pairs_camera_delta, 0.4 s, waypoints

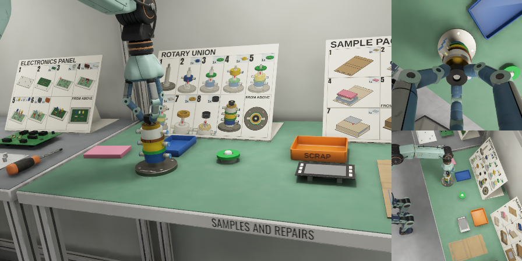R -114 -38 906, 9 96 28, 100 -8 -5, 23, tips 0 -19 145, 16 10 146, -18 10 146. Camera 352, -9 -95 -28

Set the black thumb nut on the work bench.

position x=+0 y=-3 z=+0 rotation rx=-4.3 ry=-45.3 rz=-13.4 grip=+17 thumb thumb_x=+0 thumb_y=+40 thumb_z=-31 index index_x=-44 index_y=-28 index_z=-50 middle middle_x=+45 middle_y=-25 middle_z=-48
